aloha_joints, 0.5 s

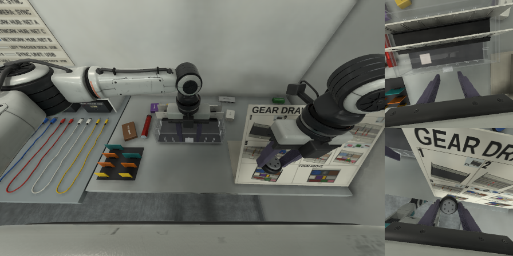R joints 92 66 -83 139 97 -95 74, 299 -234 156, 0 0 -100, 0 -100 0, 56. L joints 88 15 -94 94 88 -86 78, 431 12 84, 0 0 -100, -2 -100 0, 56. Torso joints 394. Base. Head 0 52. Camera 145 0 516, 62 0 -79, 0 -100 0
[1.532, 0.259, -1.635, 1.635, 1.529, -1.503, 1.364, 0.44, 1.606, 1.144, -1.450, 2.426, 1.694, -1.659, 1.289, 0.44, 0.394, 0.000, 0.000, 0.000, 0.001, 0.907]

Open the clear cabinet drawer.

[1.479, 0.248, -1.663, 1.578, 1.481, -1.460, 1.324, 0.44, 1.607, 1.144, -1.450, 2.426, 1.695, -1.660, 1.289, 0.38, 0.394, 0.000, 0.000, 0.000, 0.003, 0.906]
